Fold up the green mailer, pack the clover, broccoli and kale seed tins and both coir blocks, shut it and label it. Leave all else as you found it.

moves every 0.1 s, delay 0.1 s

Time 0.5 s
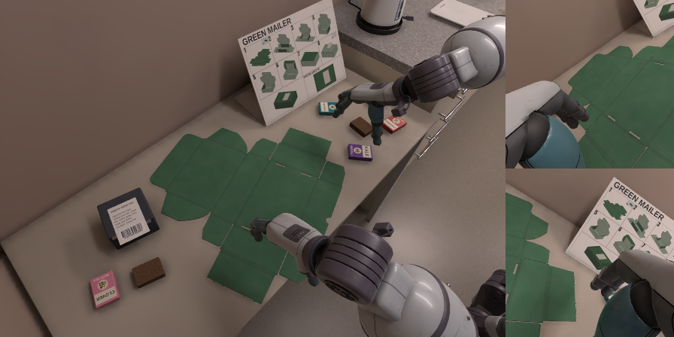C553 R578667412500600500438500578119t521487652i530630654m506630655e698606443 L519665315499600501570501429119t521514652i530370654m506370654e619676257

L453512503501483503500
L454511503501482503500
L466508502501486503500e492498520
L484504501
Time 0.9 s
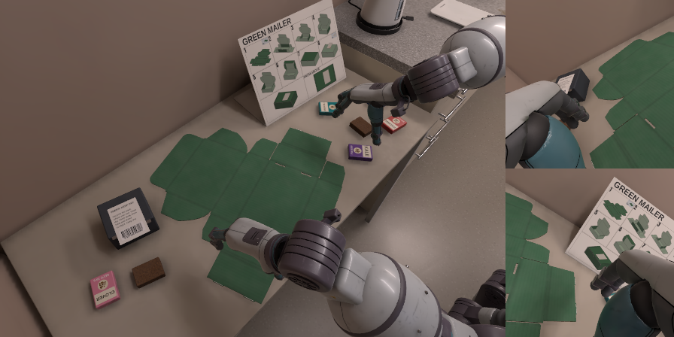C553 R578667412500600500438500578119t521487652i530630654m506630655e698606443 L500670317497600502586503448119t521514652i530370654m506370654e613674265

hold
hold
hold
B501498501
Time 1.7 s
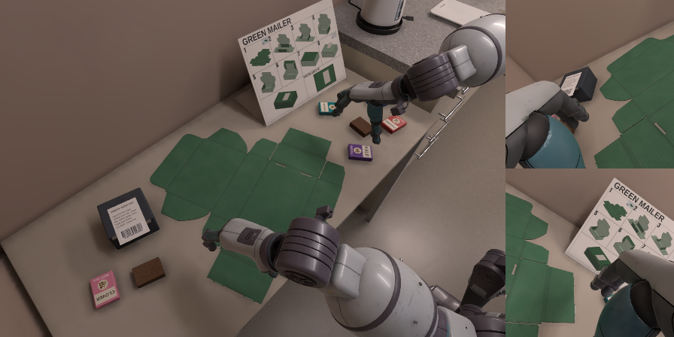C553 R578667414500600500437500578119t521487652i530630654m506630655e698606446 L498671318495600502587505452119t521514652i530370654m506370654e614674270

B518471512
B521468514
B522465514
B523464514
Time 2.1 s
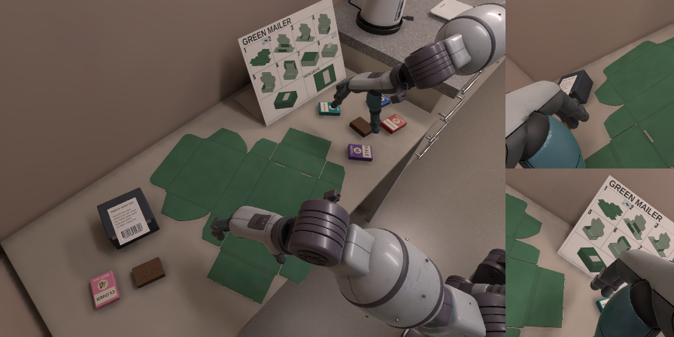C553 R579667424500600500434500575119t521487652i530630654m506630655e698606458 L503670325495600502589505455119t521514652i530370654m506370654e619674280

B523464515
B522466515
B520468513
B518471511
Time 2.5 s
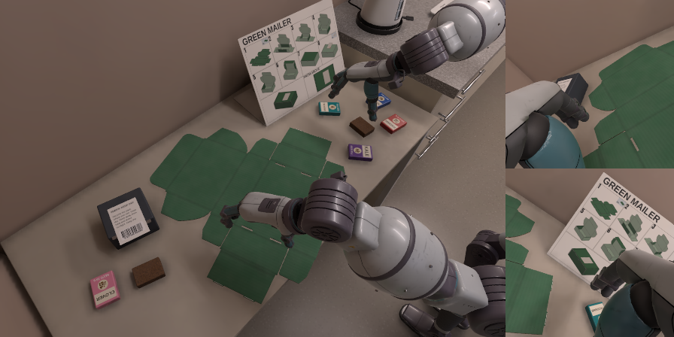C553 R580667436500600500431500572119t521487652i530630654m506630655e697606475 L508670333495600501591505459119t521514652i530370654m506370654e626674293

B516476510
B512481508
B508487505
B504493503
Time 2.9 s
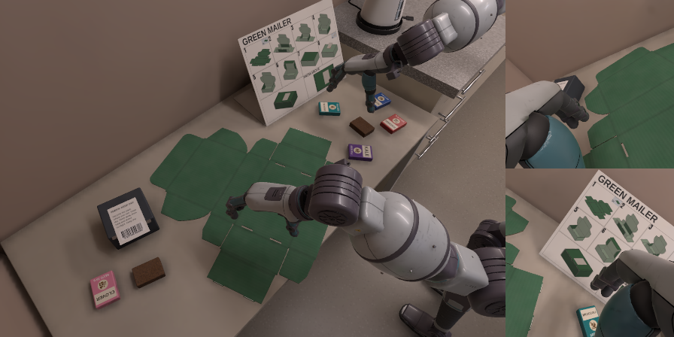C553 R580668443500600499429500571119t521487652i530630654m506630655e696606486 L511671339495600501592505461119t521514652i530370654m506370654e630674303

hold
hold
hold
hold
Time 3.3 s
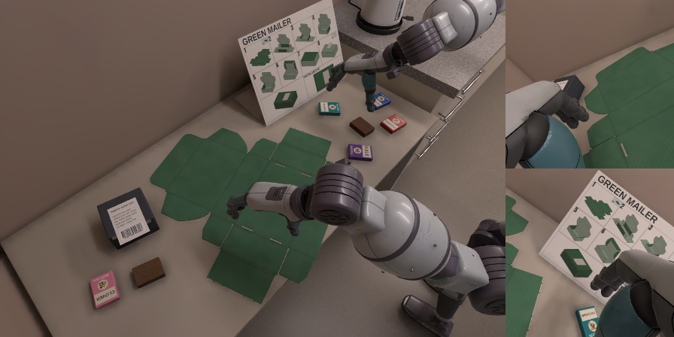C553 R580667443500600500429500570119t521487652i530630654m506630655e696606488 L511671339495600501592505461119t521514652i530370654m506370654e631674304

hold
Lt501500500i500499500
Lt525485503i501492497m500495500
Lt562449494i504473486m500483497
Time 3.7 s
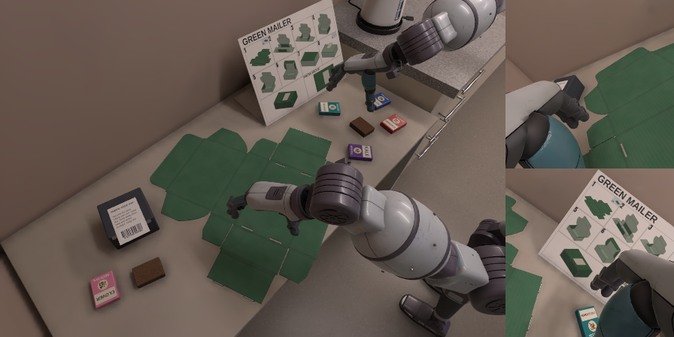C553 R580667443500600500429500570119t521487652i530630654m506630655e696606488 L511671339495600501592505461119t523513652i530370654m506370654e631674304

Lt573414472i506462476m500465490
Lt542393448i506464473m500455480
Lt496407446i504480482m501461476
Lt475443465i502490490m501482486
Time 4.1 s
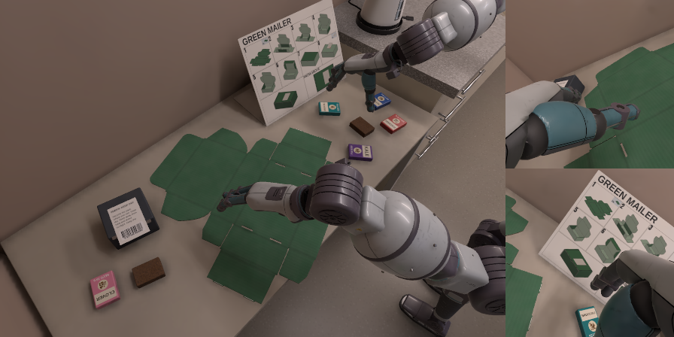C553 R580667443500600500429500570119t521487652i530630654m506630655e696606488 L511671339495600501592505461065t601414617i536331629m506326640e631674304

Lt481476485i501497496m500494494
Lt492493496i499509506m500505504
Lt500501502i498536515m500527515
Lt504505504i497560508m500557515
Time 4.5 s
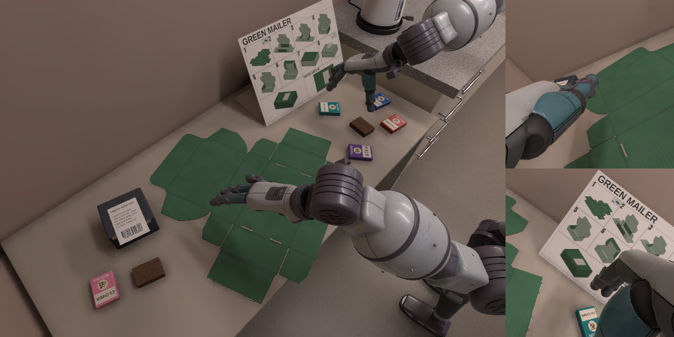C553 R580667443500600500429500570119t521487652i530630654m506630655e696606488 L511671339495600501592505461029t578375593i536334631m506318633e631674304

Lt503505504i497555497m501563505
Lt505505503m500547494
Lm500522493
Lt502502501i500505496m500509496
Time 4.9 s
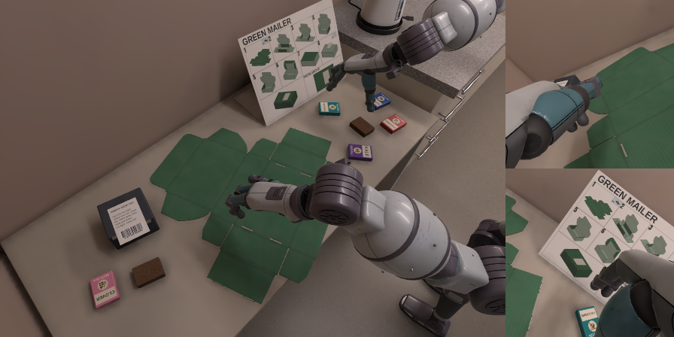C553 R580667443500600500429500570119t521487652i530630654m506630655e696606488 L511671339495600501592505461000t582381598i533396633m507388641e631674304

Lm500504497
Ri500501500
Rt500495498i500507497m500503498
Rt497485493i500517491m500512493
Rt501476485i500524484m500521485
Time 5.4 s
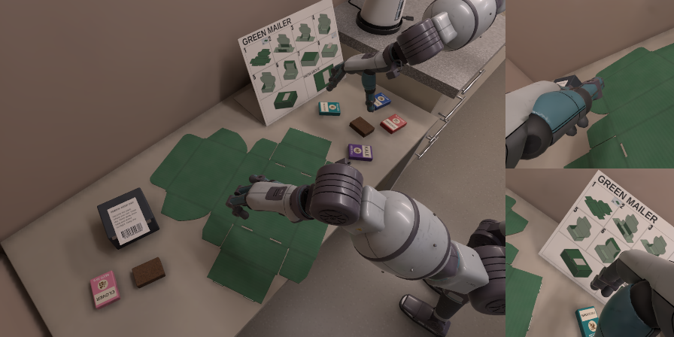C553 R580667443500600500429500570119t521486652i530630653m506631654e696606488 L511671339495600501592505461000t583382599i533400630m507394638e631674304

Rt501475482i500526479m500522483
Rt498484486m500514488
Rt500493493i500509490m500511491
Rt500497496
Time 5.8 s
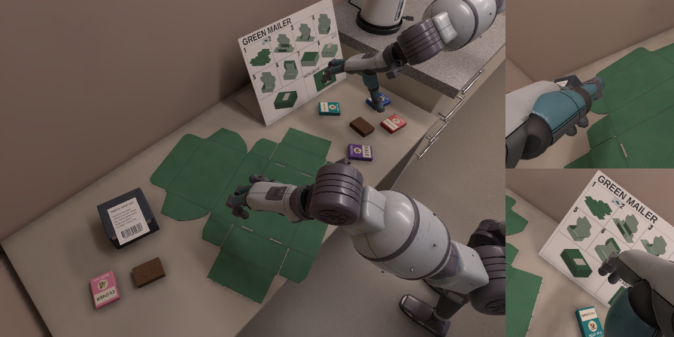C553 R580667443500600500429500570119t521458634i530657634m506654637e696606488 L511671339495600501592505461000t583382599i533400630m507394637e631674304

hold
hold
R497500498i500499501m500499501 L498501500
R483502492497496501500t500504502i500495504m500495504 L491505499500496501500
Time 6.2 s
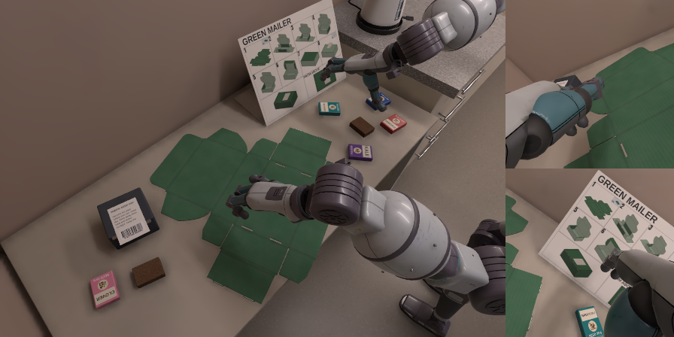C553 R580667443500600500429500570119t521456630i530660631m506660632e696606488 L511671339495600501592505461000t583382599i533400630m507394637e631674304

R468505484494493501500t500507507i500492508m500492508 L482510498500493501500
R460507480493491502500t500510510i500490509m500490509e479504484 L477513498501491501500
R457507479493491503500t500512509i500489509m500489509e477503482 L476513499501491501500
R458505480493491503500t500512508i500488509m500489509e478503481 L478514499500491502500
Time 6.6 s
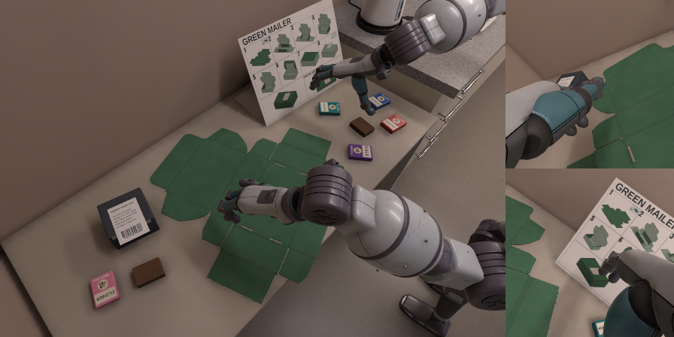C553 R569669438499600493423504564119t521462637i530653638m506653639e689607483 L505674338494600501595506469000t583382599i533400630m507394637e629674307

R459505480492491503500i500489508m500489508e478505479 L480514499500492502500
R459505480492491503500t500505503i500489507m500489507e478505478 L482514499500493502500
R460507480493491503500t500503502i500489507m500488506e477506476 L482515499500493502500
R462511482494492503500t500502501i500489506m500489504e479507475 L486519500500495501500
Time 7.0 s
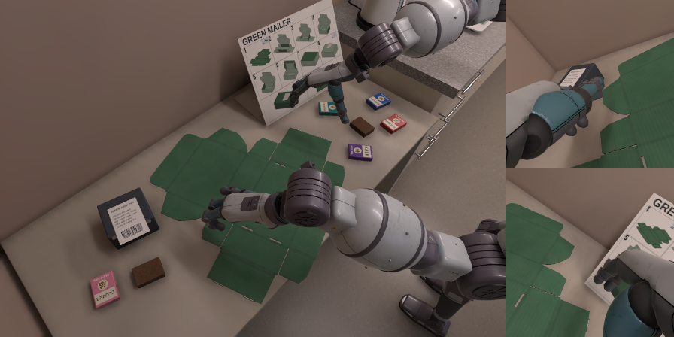C553 R551671429498598482415508553119t521474645i530639648m506639650e679608475 L496680338493600501598507481000t583382599i533400630m507394637e627673312

R467517486494494503500t500504502i500488504m500489502e482508476 L491523501
R477528493t500506503i500488502m500490501 L494525502500499501500
R487535499498499502500t500509506i500494501 L496523502
R495526501t500510505i500495500m500494501 L498515502
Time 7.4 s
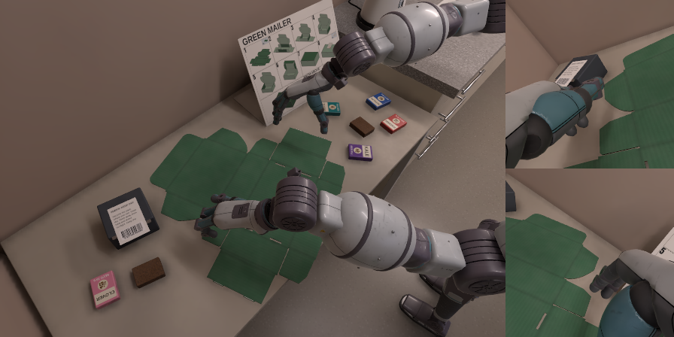C553 R537678423498597475411510544119t521479648i530623655m506625654e671611464 L491689338492600501599508486000t583382599i533400630m507394637e626673314

Rt500511504i500497500
R500500500
Rt500507501 L501500499
hold
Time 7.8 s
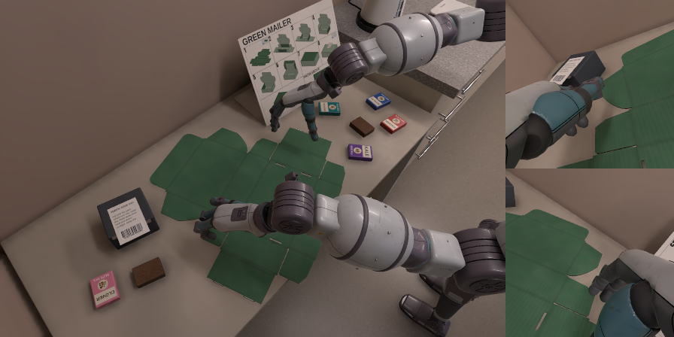C553 R536685424497597474410509544108t521491653i530618655m506619655e670615462 L490692338491600501599509486000t583382599i533400630m507394637e627673314

hold
R499499500t500501500 L499500500
R499500499t500502500i500498500 L499500499
Rt500507502i500495501m500497500
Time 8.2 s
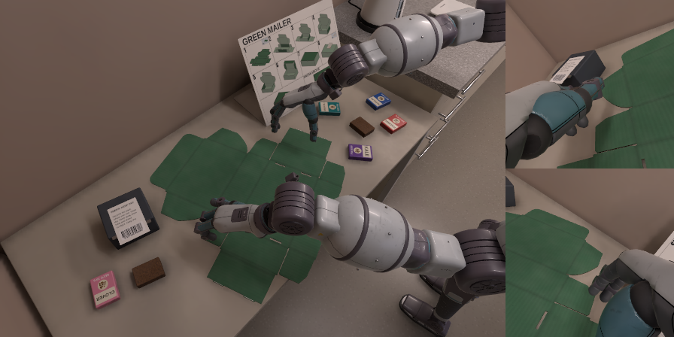C553 R536685423497597474411509544103t521495653i530618655m506619655e670615462 L490692338491600501599509486000t583382599i533400630m507394637e627673314

Rt500501500i500501500m500500499
Rt500503500i500499500m500499499
Rt500507500i500496500m500498500
R500509500t500513501i500491501m500495500 L500509500
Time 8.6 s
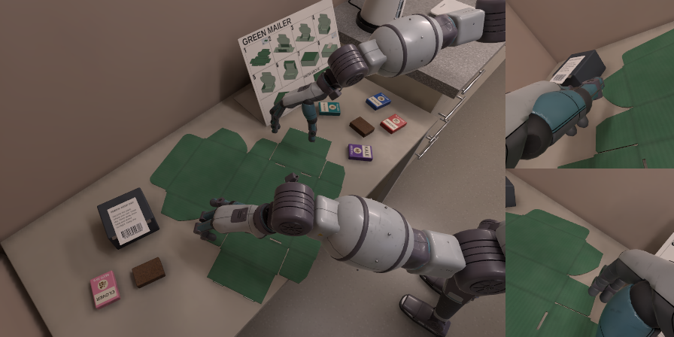C553 R536685423497597474411509544098t521499654i530617655m506618654e670615461 L490692338491600501599509486000t583382599i533400630m507394637e627673314

R501524499t500496499i500504499m500502500 L499525499
R501534497i500507499e500513490 L500535499
R500531498 L499531499
R499522500 L499522500
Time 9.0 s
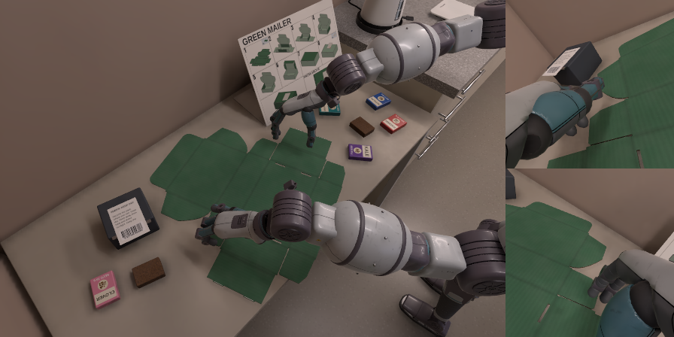C553 R536694422498596474411510544096t521501654i530616655m506618654e670619459 L490701337492600501599508486000t583382599i533400630m507394637e629674313

R501519500 L500518500
R501512500 L501512500
hold
R501507500m499500501
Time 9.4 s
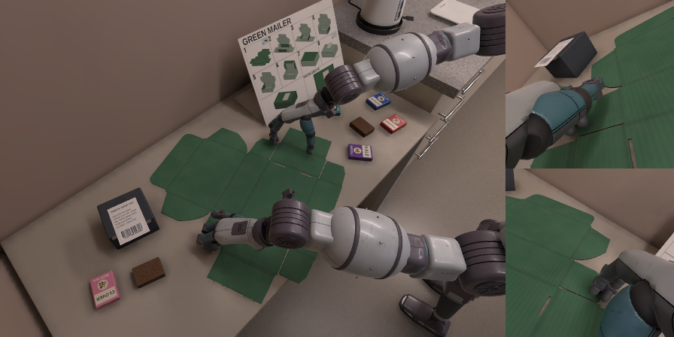C553 R536700423496597474410508544101t521497653i530619654m506619653e670622456 L490708337491600501599509486000t583382599i533400630m507395637e630674314

R500507500 L500505500m500501501
Rm499500502
R502506498 L501504499m500502502
R506505494 L502504498
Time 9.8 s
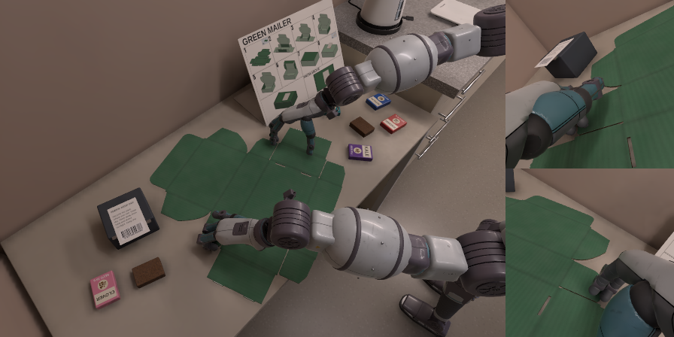C553 R536700423495597475410507544101t521497653i530619654m507619653e671622456 L490708337490600501599510486000t583382599i533400630m507394636e631675313

R506505486m498500502 L503504496
R504505478499501497500m499497502 L504504494m500503502
R504505471499501497500m500494502e495502492 L503504491
R508505469498502497500m501492502e497503494 L500504488m501503502
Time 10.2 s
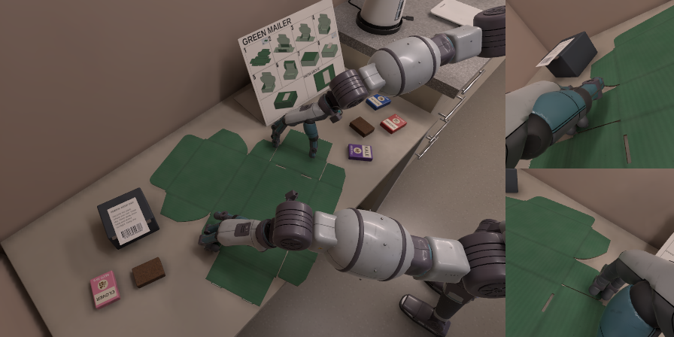C553 R538700419494597476411506545104t521497653i530619654m504624654e672623456 L491708336490599501598510486000t583382599i533400630m507393637e632675312

R512506469498502497500m503491502 L498504487500501498500m501503502
R514505474498503497500m502493501 L497504485
R516505474498503497500m502492501 L499504485500501498500m499501502
R518505474498503497500m502493500 L501505485501502498500
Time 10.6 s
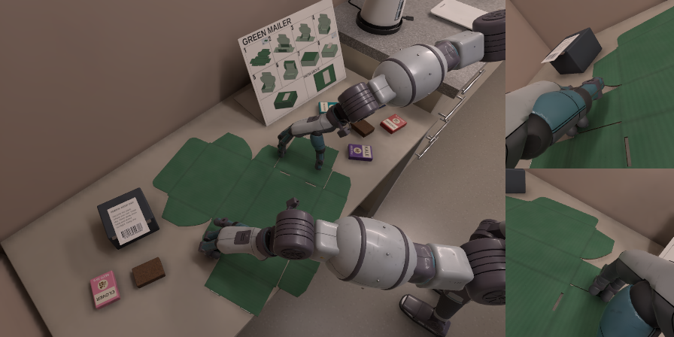C553 R542700407493597477413505550102t521497653i530619654m505621655e672626455 L491708331490599501598510485000t583382599i533400630m508396637e632675309

R519505475498504497500e504507498 L502505485501503499500
R519505476498505497500e504507498 L503505485500503499500m499499502
R519505477498505497500e504508497 L503505484500503498500
R519505477498506497500e505510495 L503505484500504498500m499499501
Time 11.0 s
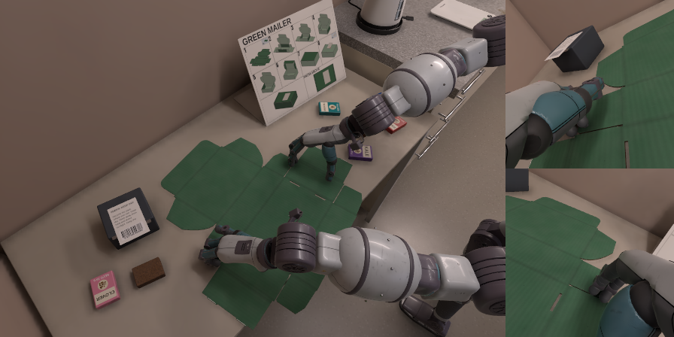C553 R549700398491597477417506555101t521497653i530619654m507618655e675629454 L491708325489599501598511481000t583382599i533400630m507396638e633675303

R520505478498506498500m499496501e505510494 L503505484501505498500m499499501
R520505477498506498500e505511494 L503506484501506498500
R520505478499506498500e504511493 L504506485500507498500
R519505478499506497500m499496500e503512491 L504506485500508498500
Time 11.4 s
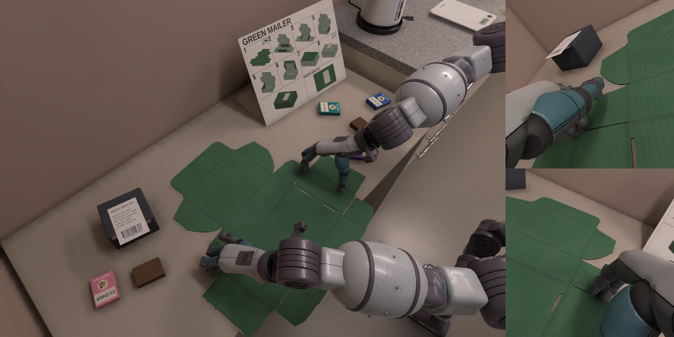C553 R557700389489597477422506562101t521497653i530619654m507618655e677633453 L493708320490599502596510473000t583382599i533400630m507395637e633674296

R518505479498506497500m499496500e502510491 L504505486500508498500
R515505482498505498500 L503505489500508498500
R513505484499505498500 L503506491500509498500m500501502
R513504485499505498500m499497501 L504506492500509498500
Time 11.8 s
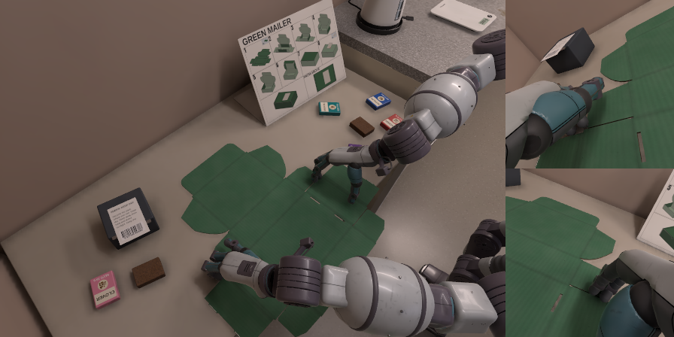C553 R564700381487597478428506569101t521497653i530619654m506618654e678637450 L494707315490599503592510462000t583382599i533400630m507394637e633672289

R510504487 L503506493500507497500m500502502
R505504493498502498500 L502506496m500503502
Rm499496501 L502506498500501498500m500504501
L501506499500500498500
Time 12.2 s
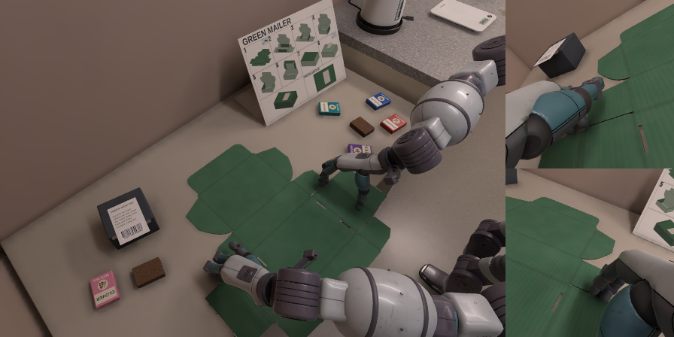C553 R568700377486597479431506572102t521497653i530619654m506620654e678640447 L495707313491599504587510453000t583382599i533400630m507392638e632670284

R501505500m499495500 Lm500505501
R502501503 L501497503m500505501
R504495508 L501480509m500505501e494499504
R509491511498500500500e507496515 L498468519500501499500m500504500e490498508
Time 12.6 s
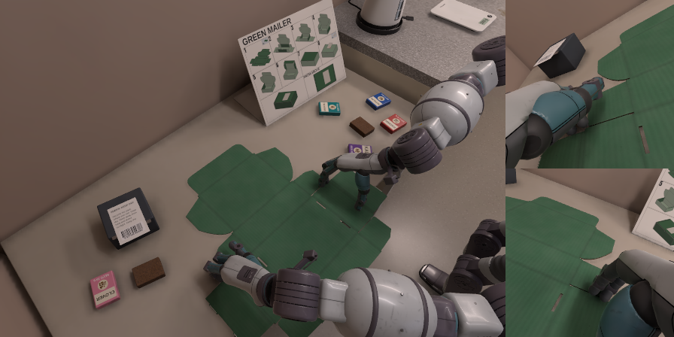C553 R568700377487597478431507572101t521497653i530619654m506619654e679640447 L495707313491600504587510453000t583382599i533400630m507395638e632670284

R515491511499501503500e514498518 L496466529500502500500m500499499
R522497507499501505500m500503500 L496477537500503500500m500497499
R525502503499500507500 L494488544501503501500
R520503502499500506500m501503500 L492494549501504501500
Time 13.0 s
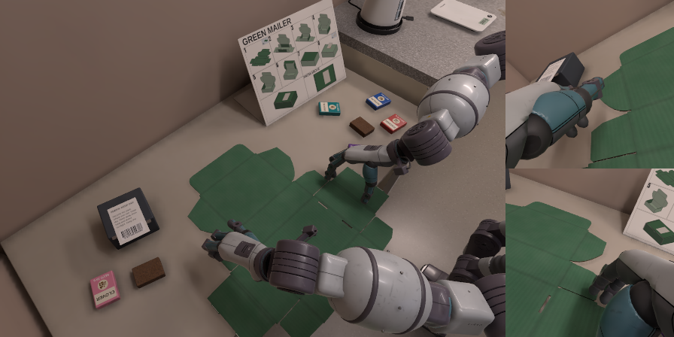C553 R574697381483596478432505573099t521497653i530619654m505616655e684640454 L494695324491600504586510450000t583382599i533400630m507396638e627669288

R511503501499500503500 L491496552501504501500
L491495552502504502500
L492496551502504502500
L492496551501504502500e488497529
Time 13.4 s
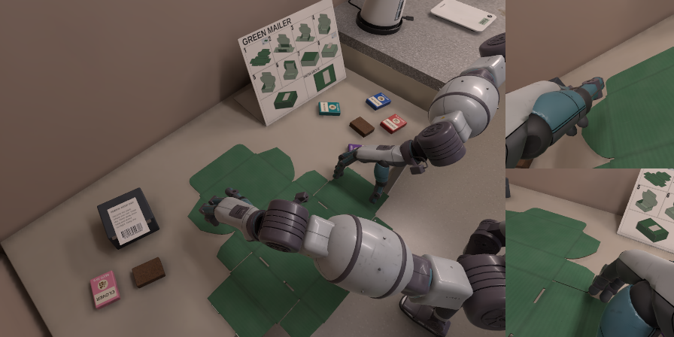C553 R579697381477594477432501573101t521497653i530619654m506618655e690643457 L490692346490599507583512446000t583382599i533400630m507395638e622668298

L492495551501504502500e488496531
L493495552502505502500e488495530
L493495552502505502500
R506502500500500502500 L492495551501504502500
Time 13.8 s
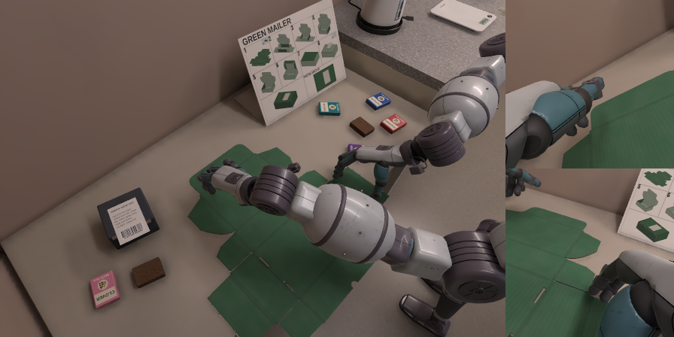C553 R579697381477595477432501573101t521497653i530619654m506618655e690643457 L487690368488599509579515441000t583382599i533400630m507395638e616666311

R515502501500500505500e515505509 L491495551501504502500
R519505501501500507500e518507509 L492495551501504502500
R514507500503500508500 L493494551502504503500
R507508498505500507500 L492499547502504503500
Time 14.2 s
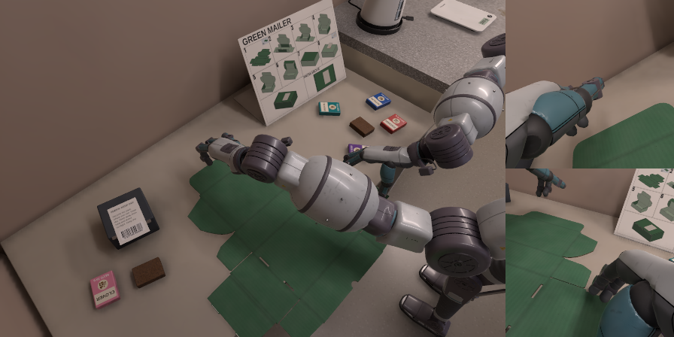C553 R583698382471593478432496573101t521497653i530619654m506618655e695645460 L483688389487598511575517437000t583382599i533400630m507395638e610662323

R503506498506500506500 L490511540501503502500
R501503498506500506500 L489523530501502501500
R501501498507500506500 L490533519e491492507
R502500498507500506500 L493537509e493495497
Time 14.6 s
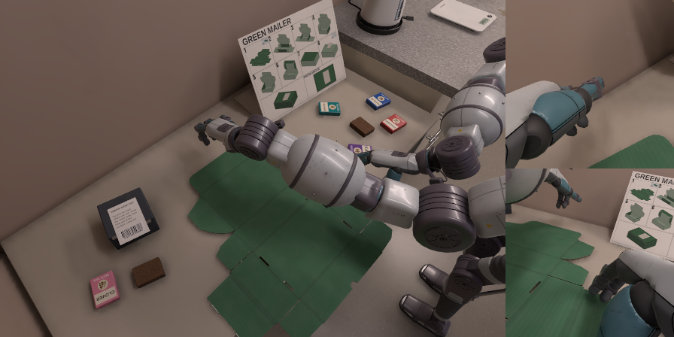C553 R585700381462591485432484572102t521497653i530619654m506618655e697647458 L479691407485598514572520434000t583382599i533400630m507395638e606657334

R502499497507500507500 L497534500e498500494
R501499498505500506500 L501523496
R500501499503500503500 L502512497
Rt500502500
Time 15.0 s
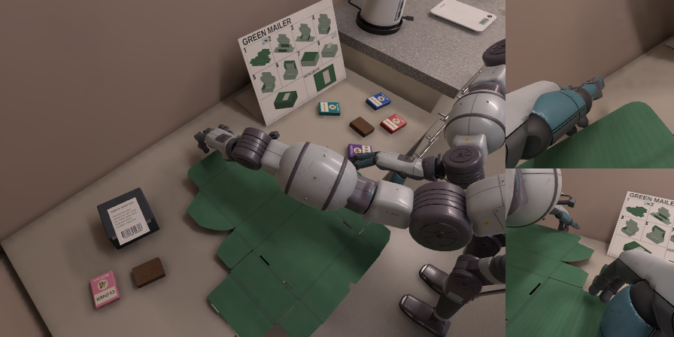C553 R585699381455589493434472570102t521496653i530619654m506618655e697648457 L478704409485598514572520434000t583382599i533400630m507395638e604656333

Rt500502501
R500502500
Rt500503501
hold
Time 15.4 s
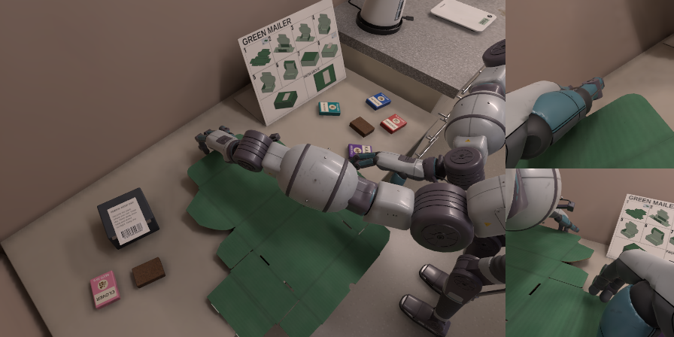C553 R585699381454589494434471570102t521496653i530619654m506618655e697648457 L478704409485598514572521434000t583382599i533400630m507395638e604657333

L500501500
L500502500
hold
Rt500502500
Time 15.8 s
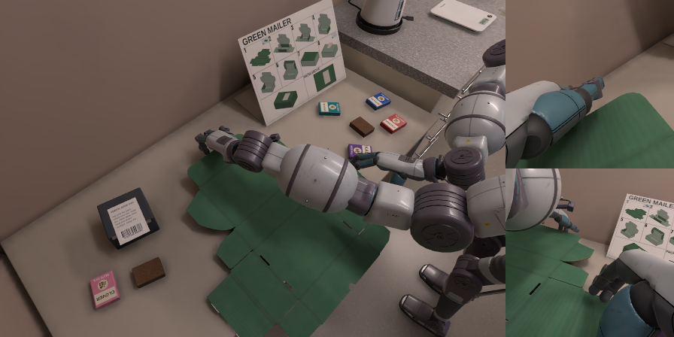C553 R585699381454589494434471570101t522497654i530619654m506618655e697648457 L478705409485598514572521434000t583382599i533400630m507395638e604657333

hold
L501500499
L506500494
L511501488
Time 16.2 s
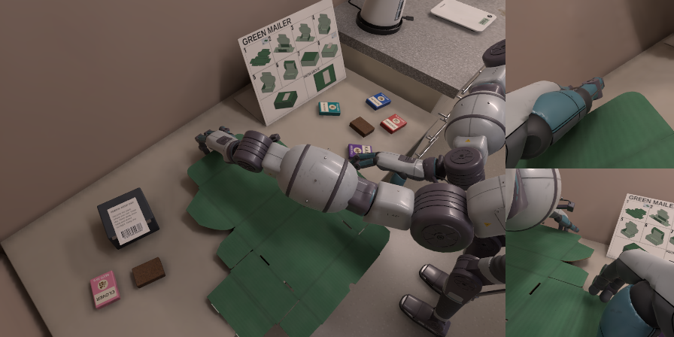C553 R585699381454589494434471570101t522497653i530619654m506618655e697648457 L478705409485598514572521434000t583382599i533400630m507395638e604657333

Rt499503500 L514501485
L513500485
L512498487
R499501500500500500500 L510495490
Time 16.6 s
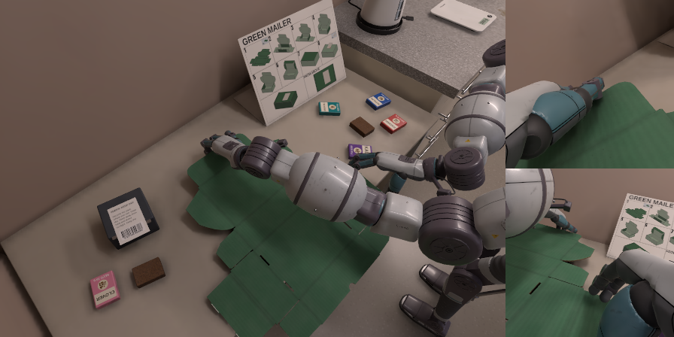C553 R585699381454589494434471570101t522497653i530619654m506618655e697648457 L483705403484598514572521434000t583382599i533400630m507395638e609662327

R499504500497500497500e499498501 L507489493500500500500
R500506500494500494500e500497502 L504484496
R500506501492500492500t499500500e501498503 L503481497501500501500
R500508500491500492500t500499500e502500503 L503481497
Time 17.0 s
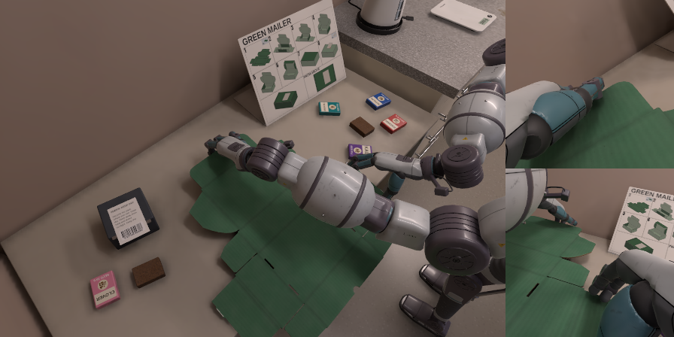C553 R585700381458590490433477571099t521499653i530619654m506619654e697648458 L486700400484598514572522434000t583382599i533399630m507395638e612664323

R500510500491500492500m499499500e502501502 L504482496501500501500
R501511500492500492500t500497499e502501501 L502481497i500501500
R501511499495500494500t500495499m498496501 L501488497
Rt499494499 L499495499501500500500
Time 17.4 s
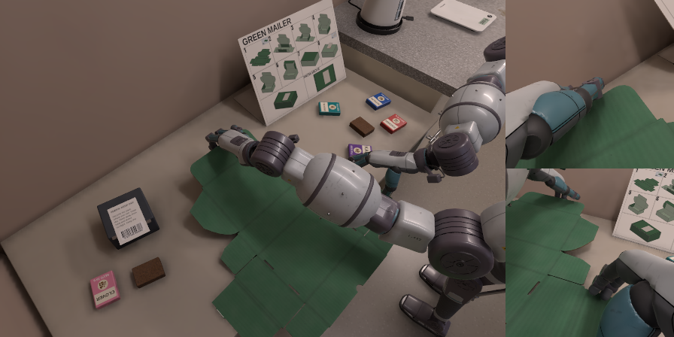C553 R585701381468592478431493572098t522502654i530619654m507622654e697646459 L488692399482597515571524434000t583382599i533399630m507395638e613664321

Rt499492499m498494501
Rt498492499m498493501
Rt498491499m498492501
Rm497492502
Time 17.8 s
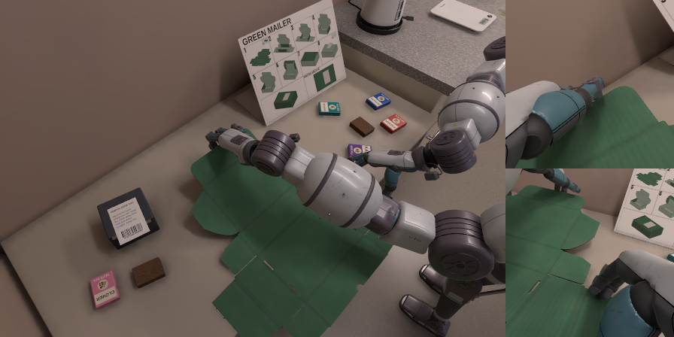C553 R585701381470593477431496572101t523500653i530619654m507622653e697646459 L488691399482597516571524434000t583382599i533400630m507395638e613664320

Rt497493499m497491502 L498498500
L498497500
Rm497490501
Rm497489501
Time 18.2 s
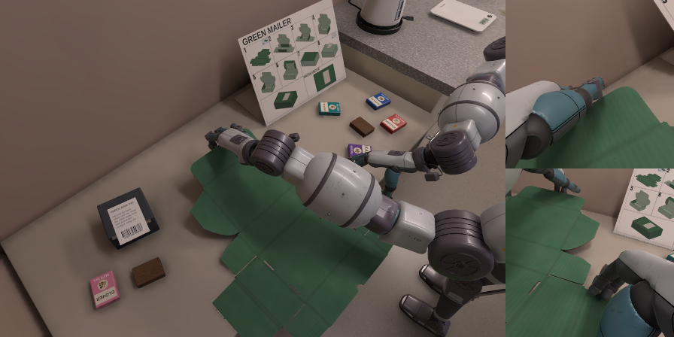C553 R585701381469593478431495572105t522495653i530619654m506622654e697646459 L488691398482597516571524434000t583382599i533400630m507395638e613664320

Rt497498500m497489502
Rm497489502 L499499500
Rm498491502 L502493498i500499500
Rt499505501i500497501m499496501 L511476491502498502500
Rt499513501i500492501m500495500 L519460485503496503500e517512489
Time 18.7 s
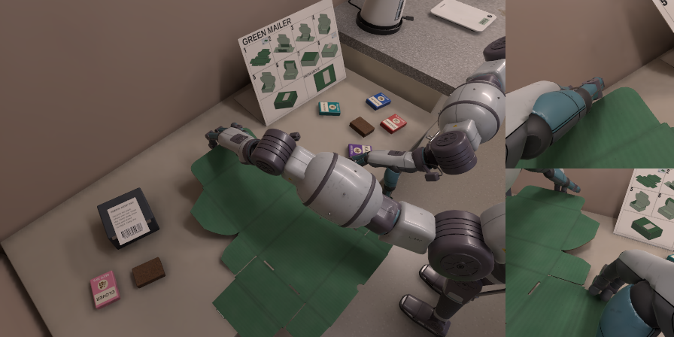C553 R585701381469593478431494572105t522495654i530619654m506621655e697646459 L488689398482597516572524435000t583382599i533399630m507395638e613664320

Rt500523501i500487501m500492500 L523454481503496503500
Rt500527501i500486501m499489500 L522454480503496503500
Rt499522501i500492501 L522456478503496503500i500502500
Rt498509500i500501500m499490501 L524460475503497503500
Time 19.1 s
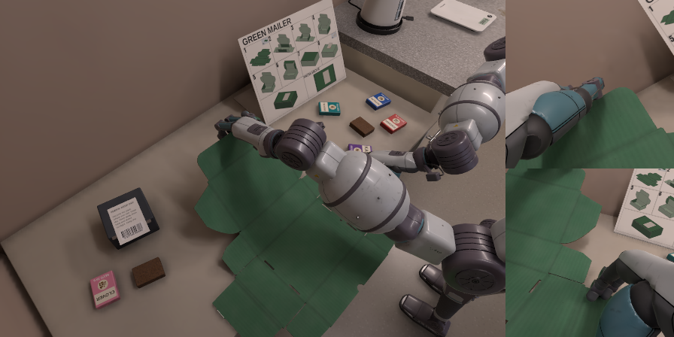C553 R586701380470593477431495572083t524510655i530604656m507623653e697647459 L498669390475595519574531440000t583382599i533398630m507395638e620669314

R500510500499501499500t497499500i500507500m499492501 L528463472503497504500e519509482
Rt497495499i500509499m499494501 L530466469503497504500i500501499e524510482
Rt497493499i500508499m499495501 L532471467504497504500e527511481
Rt497491499i500506499m498496501 L533475466504497505500
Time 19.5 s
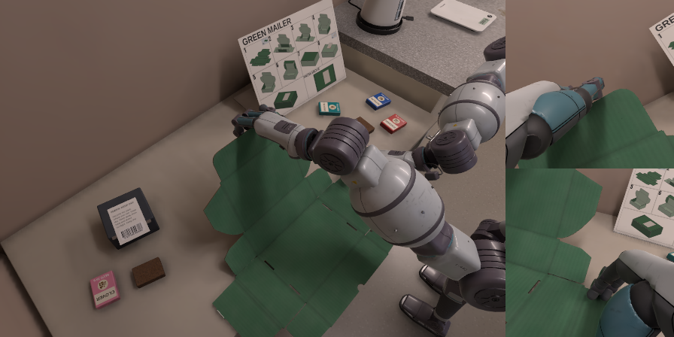C553 R585701380470593477432496573085t524510655i530611656m507620654e697646459 L510653378468592523574539446000t583382599i533400630m507395638e628673307

Rt497491500m498498501 L536481464504497505500
Rt497491499i500503500 L537483463504497505500
Rt497491499 L538488461504496505500e545511479
L538493461504496505500e550510480
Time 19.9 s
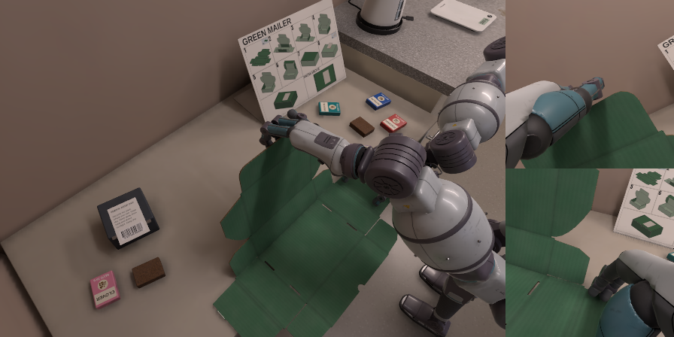C553 R585701380470593477432496573090t524507655i530617655m507620654e697646459 L525644363459587526573549452000t583382599i533400630m507395638e643678296

Rt498492499i500501500 L539498460503497505500e554508479
L539502460502497503500
L538506461500497499500e547498469
L537508462498496495500e539489452
